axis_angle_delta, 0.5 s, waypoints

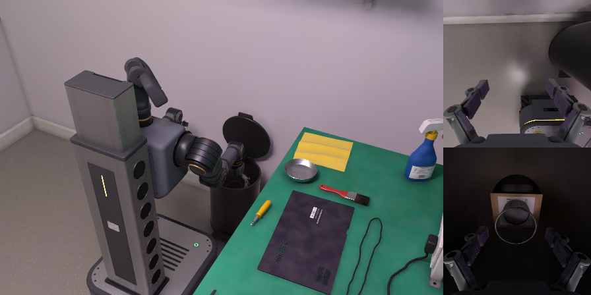R 542 -101 259, 0 0 -100, 0 -100 0, 106. L 531 217 351, 0 0 -100, 0 -100 0, 106. Camera -872 -789 1706, 70 38 -61, 47 -88 -1

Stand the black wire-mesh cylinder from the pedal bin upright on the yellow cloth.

right position: 0.2 0.2 -3.8; rotation: 0.83 0.56 0.06 0.2; gripper: 7.4
left position: 0.0 0.0 -0.1; rotation: 0.96 0.28 -0.02 0.1
